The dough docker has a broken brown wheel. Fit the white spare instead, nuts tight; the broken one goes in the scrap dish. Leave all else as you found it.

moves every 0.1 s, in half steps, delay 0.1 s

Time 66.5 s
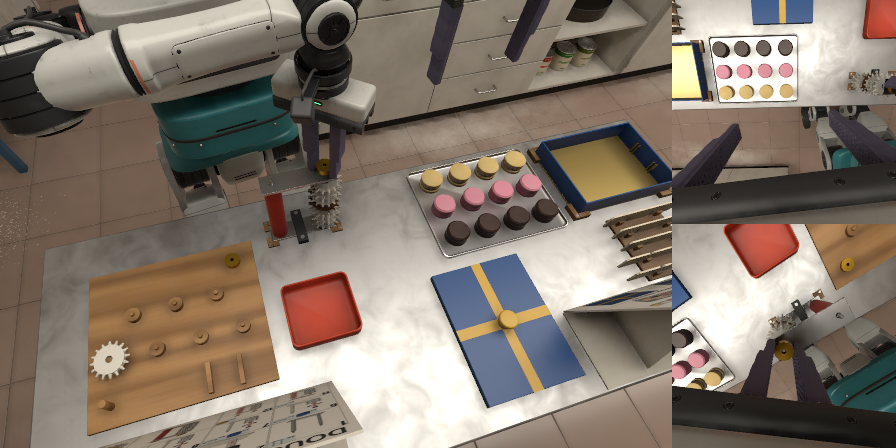C560 R498635350500600500402500519027e427575326 L554604375500600500408500461128e561560446

R500500502500388500500
R500500502500388500500
R498500502500388500500
R498500500500388500500
R498500500500388502500
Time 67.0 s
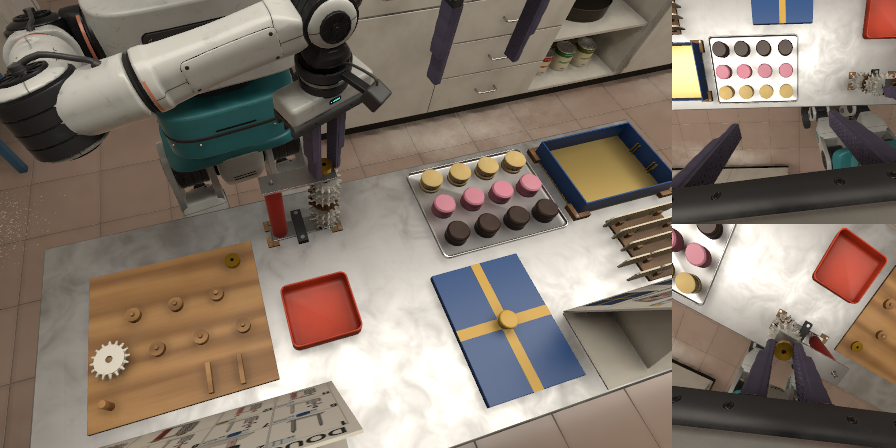C560 R498634350500600501436501423027e429582324 L554604375500600500408500461128e561560446

R498500500498388502500e508512500
R498500500498396500500
R498494500500436500500
R498490500500478502500
R498492500
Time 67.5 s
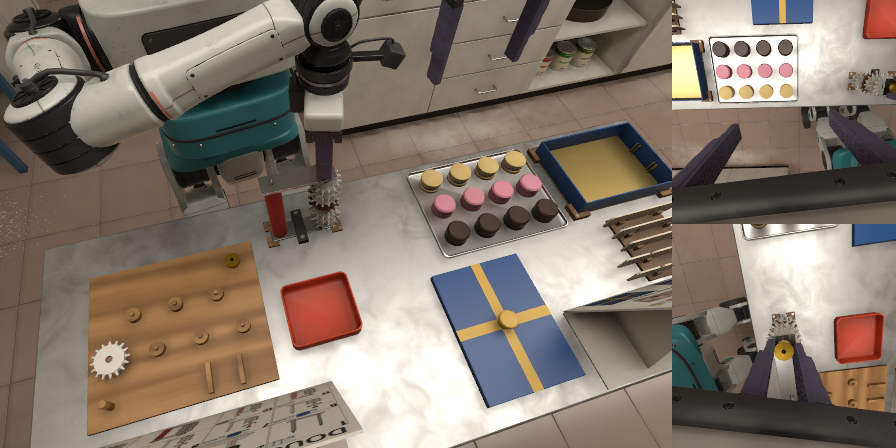C560 R498634350500600500502500400027e430584324 L554604375500600500408500461128e561560446

hold
hold
hold
R498484498
R496468496500504498500
R486466484500518498500e476462502
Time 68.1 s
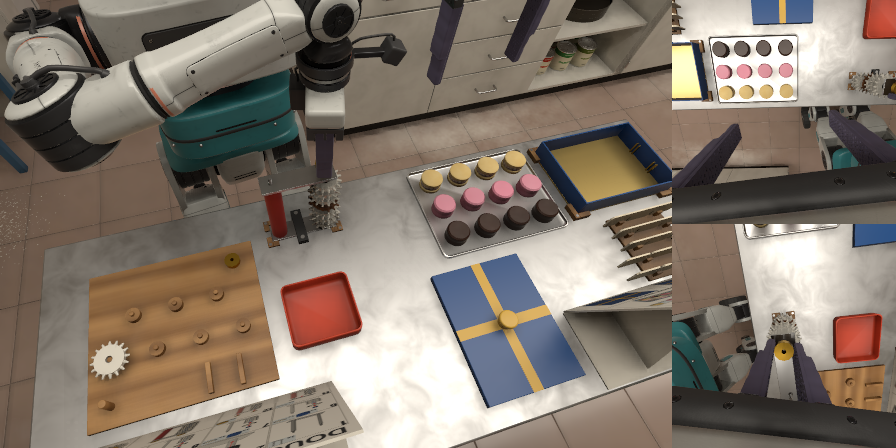C560 R498631350499600500502500400027e430582324 L554604375500600500408500461128e561560446

R474474466500536500500e460460496
R456488440502558500500e442478480
R441504422502578500500
R435522414500590500500
R437540416500596502500
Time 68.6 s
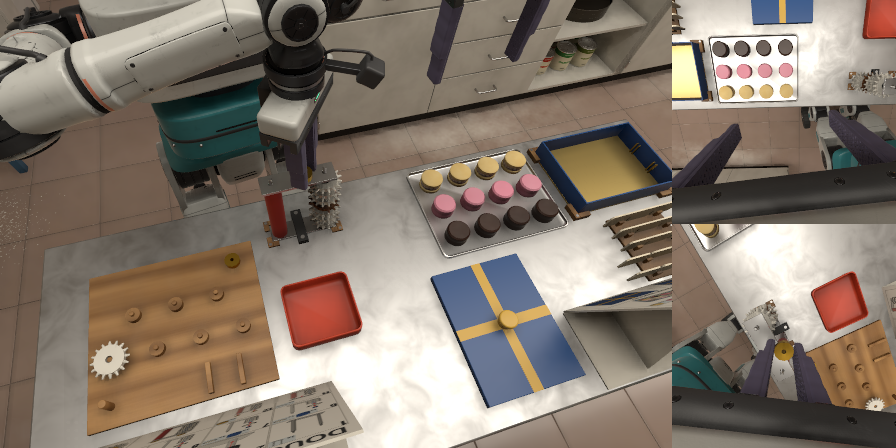C560 R487628335501600500452501412027e413578318 L554604375500600500408500461128e561560446

R441562422500598502500
R447580430500598500500
R450590434500598500500e440532480
R452594438500598500500e448528486
R458588444500590500500e456542486
